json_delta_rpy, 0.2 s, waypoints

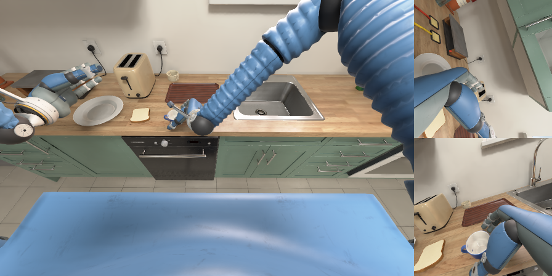R 643 161 959, 29 65 -70, 91 -40 0, 128, tips 27 -2 198, 42 152 200, 11 152 200, -19 65 106. L 641 462 1218, 75 -64 12, -64 -69 32, 154, tips 26 17 196, 37 -167 199, 7 -168 200, -22 -169 194. Camera 95 5 1487, 61 0 -79, 1 -100 0

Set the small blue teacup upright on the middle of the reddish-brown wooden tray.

{"right": {"position": {"x": 3.3, "y": 7.2, "z": 0.5}, "rotation": {"roll": 0.4, "pitch": -0.5, "yaw": 0.0}, "thumb": {"thumb_x": 0.1, "thumb_y": -0.2, "thumb_z": 0.0}, "index": {"index_x": 0.0, "index_y": 0.2, "index_z": 0.0}, "middle": {"middle_x": 0.0, "middle_y": 0.2, "middle_z": 0.0}, "ring": {"ring_x": 0.0, "ring_y": 0.0, "ring_z": 0.1}}, "left": {"position": {"x": 0.3, "y": 0.5, "z": -0.3}, "rotation": {"roll": 0.1, "pitch": -0.1, "yaw": -0.1}}}
